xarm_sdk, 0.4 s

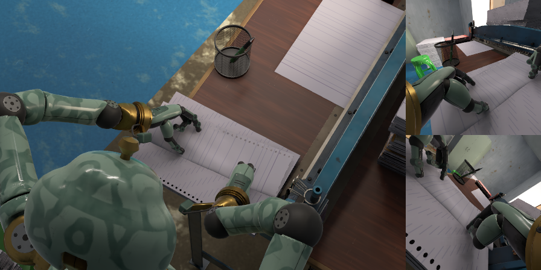R 415 -2 32, 27 2 -96, 96 12 27, 0, tips 18 37 67, 14 40 105, 5 36 62. L 439 145 33, -4 -62 -78, -100 6 0, 31, tips 15 -9 105, 13 -69 105, 5 -37 61. Camera -34 -206 1309, 35 23 -91, 54 -84 -1
right.set_servo_cartesian([415.1, -2.3, 32.1, 164.4, 0.5, 96.8])
right.set_gripper_position(0)
right.move_thumb(18.0, 37.3, 67.4)
right.move_index(14.5, 40.0, 104.5)
right.move_middle(4.9, 36.2, 62.4)
left.set_servo_cartesian([438.7, 144.6, 32.9, -179.9, -38.4, -93.7])
left.set_gripper_position(331)
left.move_thumb(14.6, -8.8, 105.0)
left.move_index(13.4, -69.1, 105.5)
left.move_middle(5.3, -36.6, 61.1)

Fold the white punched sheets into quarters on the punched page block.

right.set_servo_cartesian([418.1, -27.2, 49.2, 164.7, 5.8, 94.0])
right.move_thumb(18.8, 37.9, 68.2)
right.move_index(14.3, 39.6, 104.7)
right.move_middle(4.9, 36.3, 62.3)
left.set_servo_cartesian([439.5, 144.3, 28.3, -180.8, -38.3, -93.2])
left.set_gripper_position(333)
left.move_thumb(12.6, -8.7, 105.0)
left.move_index(12.2, -68.0, 105.6)
left.move_middle(5.3, -36.6, 61.2)
